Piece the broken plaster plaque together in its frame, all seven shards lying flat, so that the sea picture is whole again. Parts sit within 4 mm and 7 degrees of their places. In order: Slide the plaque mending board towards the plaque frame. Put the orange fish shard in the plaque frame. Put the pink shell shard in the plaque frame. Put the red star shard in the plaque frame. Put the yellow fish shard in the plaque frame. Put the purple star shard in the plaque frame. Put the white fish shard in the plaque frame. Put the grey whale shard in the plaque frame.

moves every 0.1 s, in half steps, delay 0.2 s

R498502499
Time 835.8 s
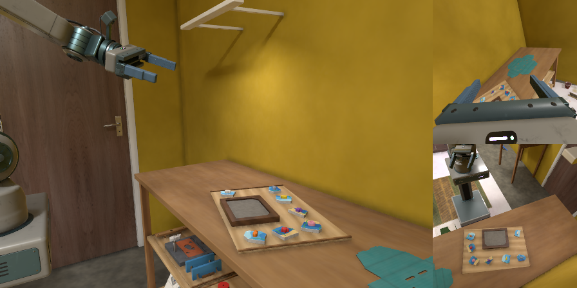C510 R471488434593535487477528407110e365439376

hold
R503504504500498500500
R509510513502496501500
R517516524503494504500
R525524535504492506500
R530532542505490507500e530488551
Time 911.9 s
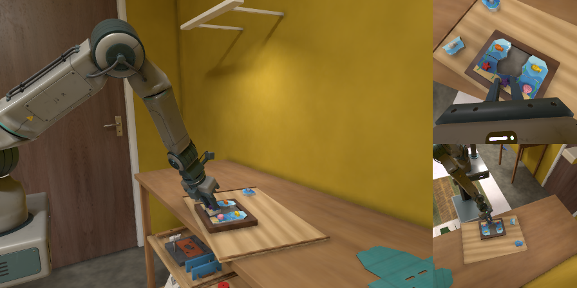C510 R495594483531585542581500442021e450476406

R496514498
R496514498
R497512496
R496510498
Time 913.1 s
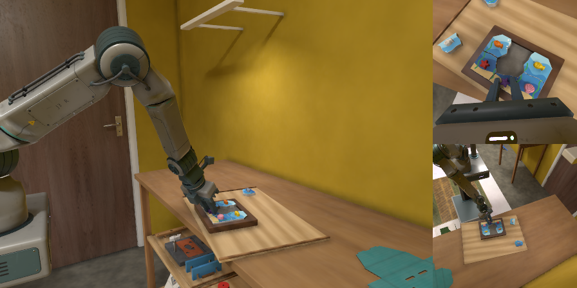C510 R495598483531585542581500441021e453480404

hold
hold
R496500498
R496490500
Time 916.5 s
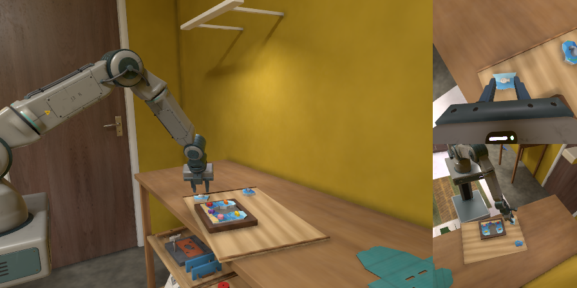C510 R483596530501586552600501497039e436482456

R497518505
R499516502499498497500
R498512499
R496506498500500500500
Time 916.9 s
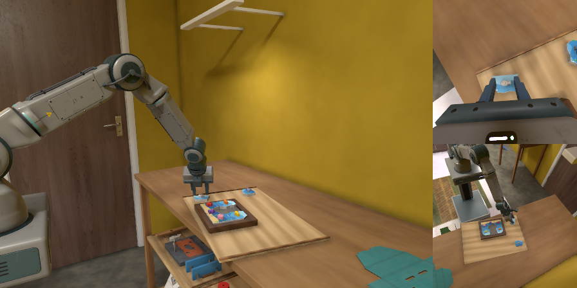C510 R483599532501586552600501497039e436484457

hold
hold
R498502499500500500461
hold
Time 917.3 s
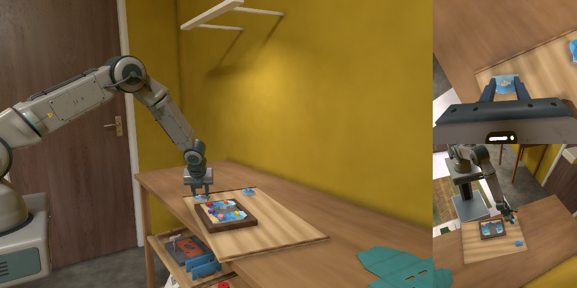C510 R483600532501586552600500498039e437485458

hold
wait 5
R497502496
hold
hold
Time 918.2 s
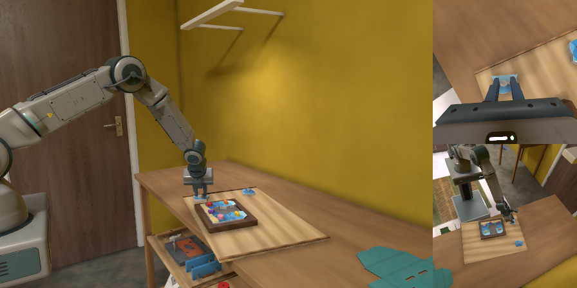C510 R483600532501586552600500498023e437485458

hold
R498490499
R500472496500504500500
R507452486501512498500
R516442472501522498500
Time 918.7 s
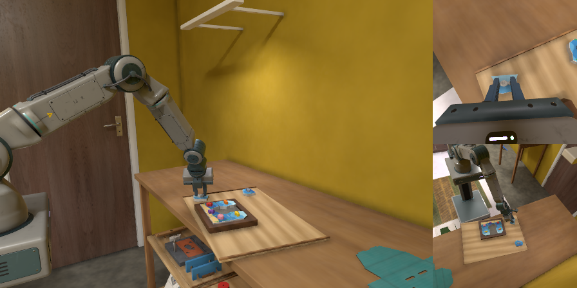C510 R483599532501586552600500498023e437485457

R527452460500532500500
R534468455500538500500
R535486453500540500500
R539494450500540500500
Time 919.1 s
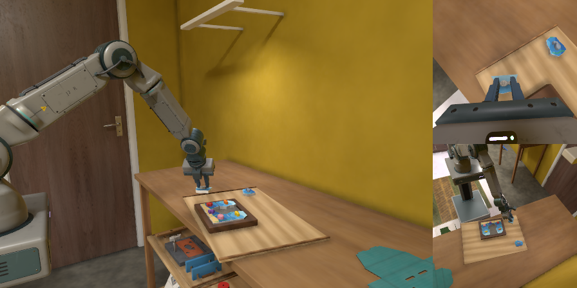C510 R487589526510586551598500481023e432476455

R536500451500540500500
R535500453500542500500
R535502453498542499500
R539500455498542499500
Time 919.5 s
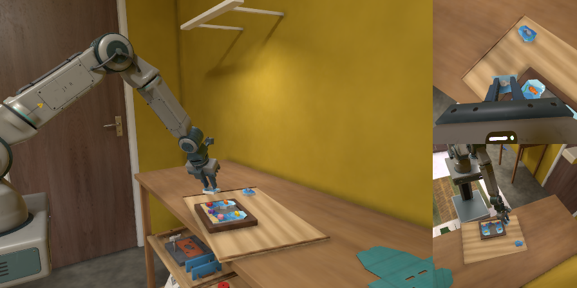C510 R494588516524586546589500454023e431472452

R537502454500540500500
R535504453501542498500
R532504451501542498500
R532504451498542499500
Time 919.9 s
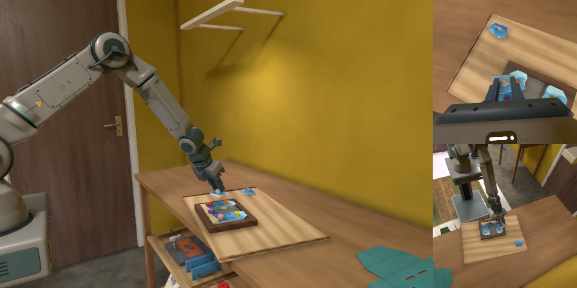C510 R501588508534586538574500433023e428472454

R534504450498540499500
R535508453498540499500
R532516454500536500500
R526522462501530498500
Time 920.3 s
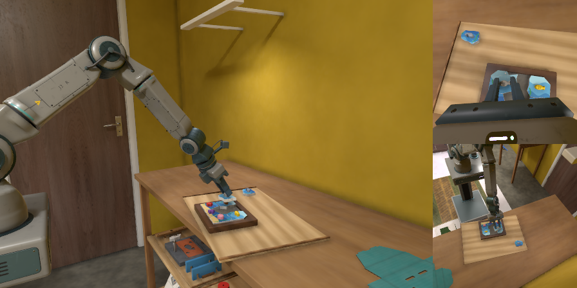C510 R508588498544586527552500415023e423473461

R515522474501520498500
R507520486
hold
hold
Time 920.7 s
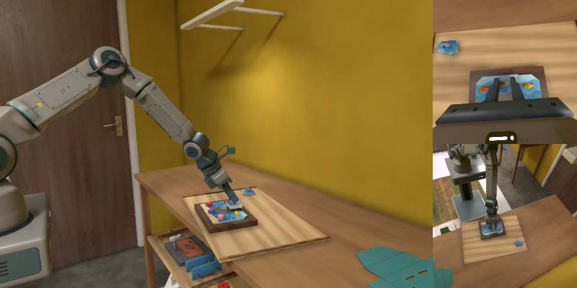C510 R514592490549586517532500405023e421479468

R498500499500500500500
hold
R496502498
R497502496
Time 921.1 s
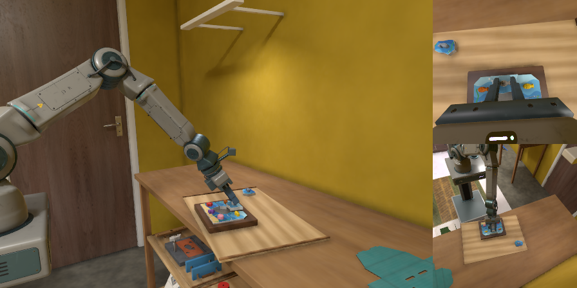C510 R514593490549586516532500405023e422480468

hold
hold
hold
hold
R499502497500502500500
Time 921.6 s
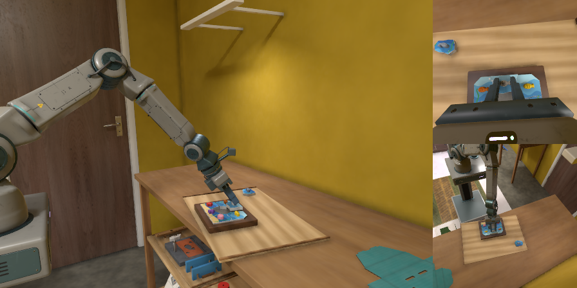C510 R514593490549586516532500405023e421481469

R500502500
R500508500
R498512499
R499514497
R498512499
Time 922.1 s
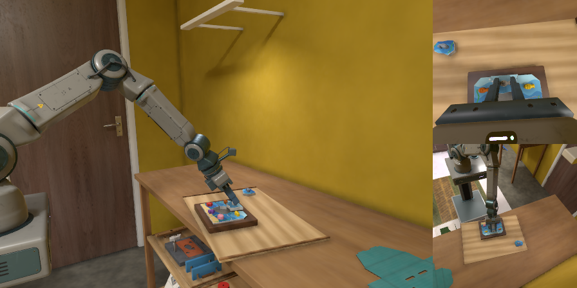C510 R514594491549586516531500405023e421482470

R499512497
R497510496
R497506496
hold
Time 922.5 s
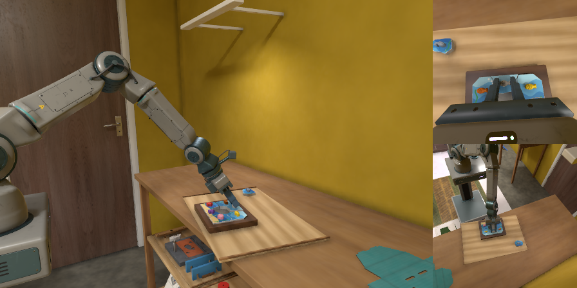C510 R514596490549586516531500405023e423483469

hold
R498502499500498500515
R499502497500498500509
hold
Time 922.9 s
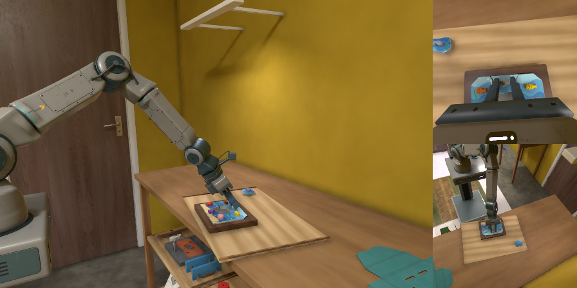C510 R514597490549586516531500405023e423483469

hold
R496500498
R496492498
R497484501
R504474511501496498500
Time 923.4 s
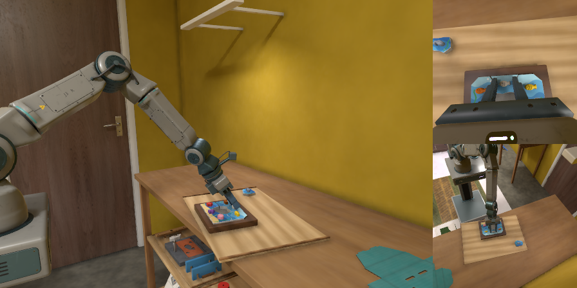C510 R514597490549586516532500405032e424483469

R508472529501490498504
R519480556501480498500
R523492583501472498500
R527500597502466496500
